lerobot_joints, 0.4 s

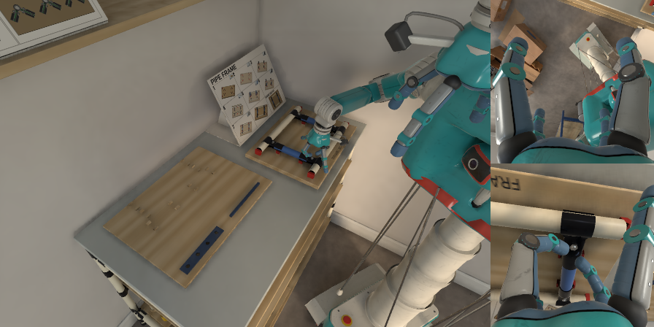R joints -36 45 17 134 46 -95 18, 165 -479 863, 3 -6 -100, 99 -14 4, 16, tips 0 -15 111, 93 0 112, 0 14 111, -94 0 111. L joints 132 18 -76 41 -57 115 -31, 417 -18 1390, 0 0 -100, 0 -100 0, 126, tips 0 73 123, 73 0 123, 0 -73 123, -73 0 123. Torso joints 523. Base. Camera 770 129 1616, -33 -64 -70, -89 45 0
{"right_j1.pos": -36.2, "right_j2.pos": 44.7, "right_j3.pos": 16.5, "right_j4.pos": 133.7, "right_j5.pos": 45.6, "right_j6.pos": -94.9, "right_j7.pos": 17.9, "right_grip.pos": 12, "right_thumb_x.pos": 0.0, "right_thumb_y.pos": -14.6, "right_thumb_z.pos": 111.4, "right_index_x.pos": 92.6, "right_index_y.pos": 0.0, "right_index_z.pos": 111.7, "right_middle_x.pos": 0.0, "right_middle_y.pos": 14.4, "right_middle_z.pos": 110.9, "right_ring_x.pos": -93.8, "right_ring_y.pos": 0.0, "right_ring_z.pos": 110.7, "left_j1.pos": 132.0, "left_j2.pos": 18.5, "left_j3.pos": -76.0, "left_j4.pos": 41.3, "left_j5.pos": -56.7, "left_j6.pos": 114.7, "left_j7.pos": -30.7, "left_grip.pos": 100, "left_thumb_x.pos": 0.0, "left_thumb_y.pos": 72.7, "left_thumb_z.pos": 123.1, "left_index_x.pos": 72.8, "left_index_y.pos": 0.0, "left_index_z.pos": 123.1, "left_middle_x.pos": 0.0, "left_middle_y.pos": -72.8, "left_middle_z.pos": 123.1, "left_ring_x.pos": -72.8, "left_ring_y.pos": 0.0, "left_ring_z.pos": 123.1, "t1.pos": 523.4, "forward.pos": 0.0, "left.pos": 0.0, "turn_left.pos": 0.0}

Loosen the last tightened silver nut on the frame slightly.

{"right_j1.pos": -35.9, "right_j2.pos": 45.4, "right_j3.pos": 14.9, "right_j4.pos": 132.5, "right_j5.pos": 44.7, "right_j6.pos": -93.4, "right_j7.pos": 15.3, "right_grip.pos": 12, "right_thumb_x.pos": 0.0, "right_thumb_y.pos": -15.2, "right_thumb_z.pos": 111.6, "right_index_x.pos": 95.5, "right_index_y.pos": 0.0, "right_index_z.pos": 108.9, "right_middle_x.pos": 0.0, "right_middle_y.pos": 14.8, "right_middle_z.pos": 111.2, "right_ring_x.pos": -96.7, "right_ring_y.pos": 0.0, "right_ring_z.pos": 107.8, "left_j1.pos": 132.0, "left_j2.pos": 18.5, "left_j3.pos": -76.0, "left_j4.pos": 41.3, "left_j5.pos": -56.7, "left_j6.pos": 114.7, "left_j7.pos": -30.7, "left_grip.pos": 100, "left_thumb_x.pos": 0.0, "left_thumb_y.pos": 72.7, "left_thumb_z.pos": 123.1, "left_index_x.pos": 72.8, "left_index_y.pos": 0.0, "left_index_z.pos": 123.1, "left_middle_x.pos": 0.0, "left_middle_y.pos": -72.8, "left_middle_z.pos": 123.1, "left_ring_x.pos": -72.8, "left_ring_y.pos": 0.0, "left_ring_z.pos": 123.1, "t1.pos": 523.4, "forward.pos": 0.0, "left.pos": -0.1, "turn_left.pos": 0.0}
